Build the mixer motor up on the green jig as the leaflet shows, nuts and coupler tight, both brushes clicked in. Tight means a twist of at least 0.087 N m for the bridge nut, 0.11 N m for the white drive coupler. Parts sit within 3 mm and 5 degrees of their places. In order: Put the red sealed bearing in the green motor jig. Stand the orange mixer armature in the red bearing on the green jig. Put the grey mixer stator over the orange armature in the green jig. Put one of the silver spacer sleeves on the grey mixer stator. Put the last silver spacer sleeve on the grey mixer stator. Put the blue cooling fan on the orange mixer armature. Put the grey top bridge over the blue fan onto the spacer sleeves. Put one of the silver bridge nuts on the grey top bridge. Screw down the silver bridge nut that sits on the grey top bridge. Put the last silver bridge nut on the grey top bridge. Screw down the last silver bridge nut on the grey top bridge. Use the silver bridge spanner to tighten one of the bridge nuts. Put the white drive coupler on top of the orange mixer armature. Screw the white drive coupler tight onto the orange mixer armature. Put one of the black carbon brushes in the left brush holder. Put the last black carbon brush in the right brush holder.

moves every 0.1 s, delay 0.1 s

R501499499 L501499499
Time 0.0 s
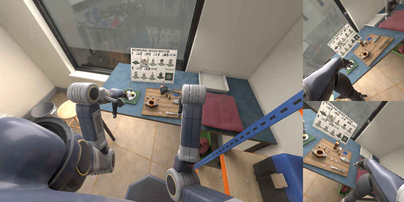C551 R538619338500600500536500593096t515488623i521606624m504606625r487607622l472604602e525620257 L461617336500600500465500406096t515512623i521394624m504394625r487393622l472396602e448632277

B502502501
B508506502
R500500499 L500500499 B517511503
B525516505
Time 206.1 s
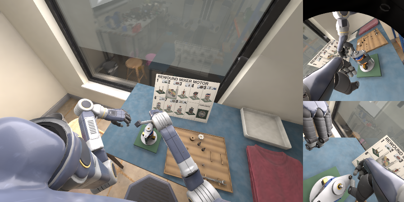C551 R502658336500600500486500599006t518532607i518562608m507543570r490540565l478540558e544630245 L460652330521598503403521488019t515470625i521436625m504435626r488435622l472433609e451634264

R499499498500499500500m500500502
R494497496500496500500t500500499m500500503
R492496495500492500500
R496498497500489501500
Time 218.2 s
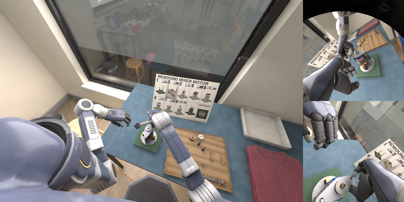C551 R500658335500600500479500598000t517536607i519556608m507545563r489543556l478542551e544630245 L459652330520598503403521488019t515470625i521436625m504435626r488435622l472433609e451634264

R499502497500504500500
R499502497500504500500
hold
hold
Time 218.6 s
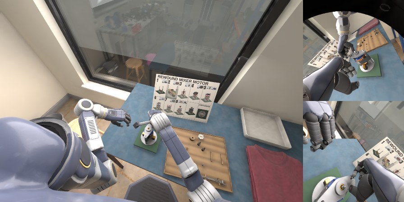C551 R500658335500600501485499599000t517536607i519556609m507545563r489543556l478542551e544630245 L459652330521598503403521488019t515470625i521436625m504435626r488435622l472433609e451634264

R500499499500500500500
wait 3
Rt506517489
Rt503508495i501493496
Rt500499500i500500501
Rt500498500i500502500
Rt500497500i500503500
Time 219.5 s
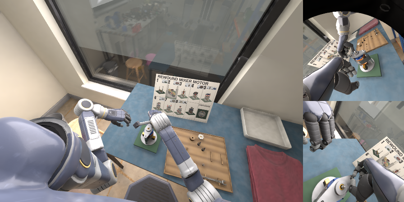C551 R500657335500600501485499599000t517536607i519556609m507545563r489543556l478542551e544630245 L459652330520598503403521488019t515470625i521436625m504435626r488435622l472433609e451634264

Rt500496500i500505500
R501500499i499505500m500499504r500498504l500499501
Rm500498507r500499504l501498505
Ri499502499m500498508r501498507l500499504
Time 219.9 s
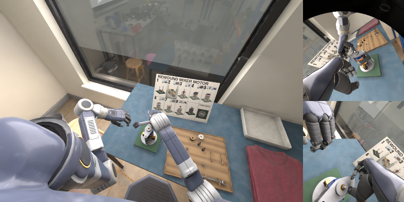C551 R500657335500600501485499599006t517532607i519561609m507544563r489543556l478541551e544630245 L460652330521598503403521488019t515470625i521436625m504435626r488435622l472433609e451634264

R500499498500498500500m499500506l500499503
R499499496499495500500m499501505r500500503l500500502
R498499496499492500500r500499504l501499504
R499499497500489499500
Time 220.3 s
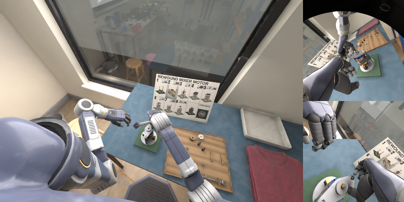C551 R500657334500600500481500598007t517531607i518563608m506543572r490541563l478540556e544630245 L460652330521598503403521488019t515470625i521436625m504435626r488435622l472433609e451634264

R500499499500486500500r500500502l500500502
R500499499500484500500r500500501l500500501
R501499500500483500500
R501499499500482501500
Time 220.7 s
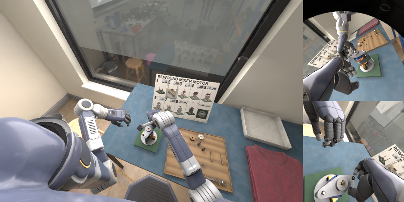C551 R499657334501600500461500592007t517531607i518563608m506543574r490540566l479539559e546630246 L460652330521598503403521488019t515470625i521436625m504435626r488435622l472433609e451634264

R501499499500482501500
R500499499500483500500
R500500499500483500500
R501500499500483500500
